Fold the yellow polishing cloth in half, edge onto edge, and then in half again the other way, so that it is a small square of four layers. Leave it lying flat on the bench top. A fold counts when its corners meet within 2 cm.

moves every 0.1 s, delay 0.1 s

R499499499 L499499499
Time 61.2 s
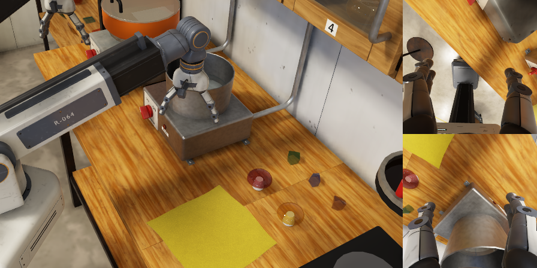C541 R510697492500600500404500527126t500425646i512574647m488574647e489641479 L410688573499600500596501473126t500575645i512426647m488426647e396633554

R505499488500502500500
R515499470500505500500
R522501456500508500500
R524502452500510500500
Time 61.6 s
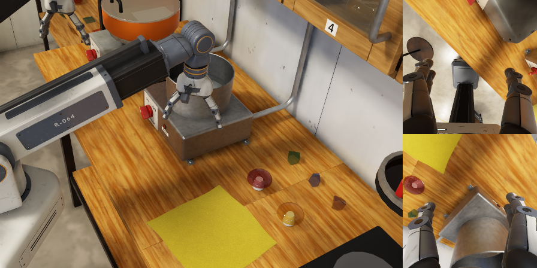C541 R514697483500600500406500533126t500425646i512574647m488574647e493641471 L410688573499600500596501473126t500575645i512426647m488426647e396633554

R524505452500511500500
R525507453500511500500
R524510453500512499500
R523512454500513499500
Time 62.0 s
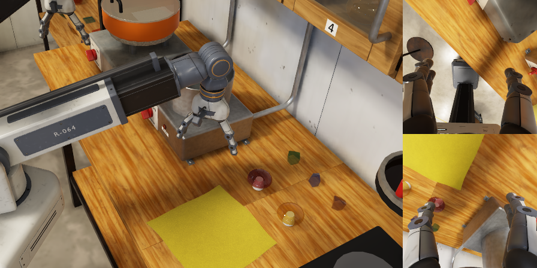C541 R524700464499600501412499547126t500425646i512574647m488574647e501644456 L410688573499600500596501473126t500575645i512426647m488426647e396633554

R522516455499514500500
R522521457499515500500
R520526461500517500500
R517530467500518499500
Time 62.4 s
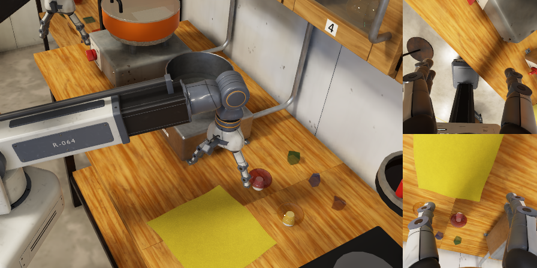C541 R532709446499600501424499565126t500425646i512574647m488574647e508651442 L410688573499600500596501473126t500575645i512426647m488426647e396633554

R512533475500519499500
R507535484499519500500
R503527492500514500500
R501513497500507500500
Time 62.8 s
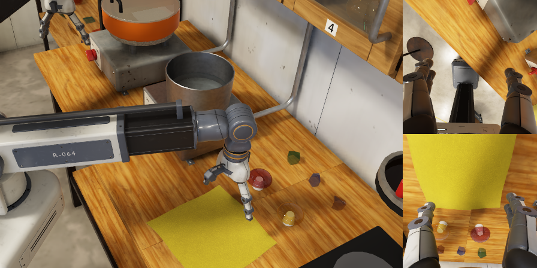C541 R536723439499600501442499581126t500425646i512574647m488574647e511662436 L410688573499600500596501473126t500575645i512426647m488426647e396633554

R499502499500502499500
hold
hold
hold
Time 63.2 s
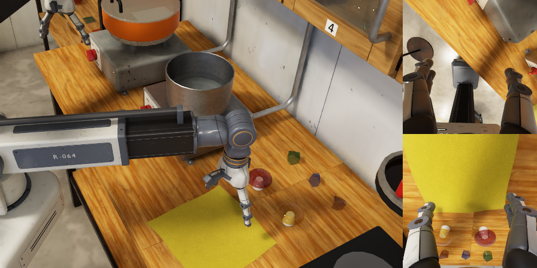C541 R536723439500600500443499582126t500425646i512574647m488574647e511663436 L410688573499600500596501473126t500575645i512426647m488426647e396633554

hold
R498497499
hold
hold
R499498500
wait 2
R499514498
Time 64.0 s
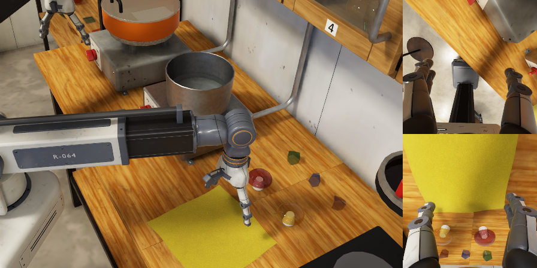C541 R536723439500600500443499582126t500425646i512574647m488574647e511662436 L410688573499600500596501473126t500575645i512426647m488426647e396633554

R500529497
R500534497
R499527498
R499519499
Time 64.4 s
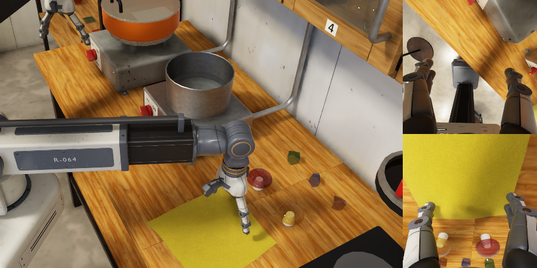C541 R536734438500600500443499582126t500425646i512574647m488574647e511672435 L410688573499600500596501473126t500575645i512426647m488426647e396633554

R499513500
R499507500
hold
hold
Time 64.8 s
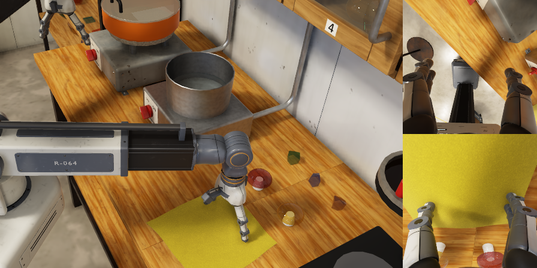C541 R536738438500600500443500582126t500425645i512574647m488574647e511675435 L410688573499600500596501473126t500575645i512426647m488426647e396633554

R499501500
R498502500
R492502502
R484502506
R476502510500498500500
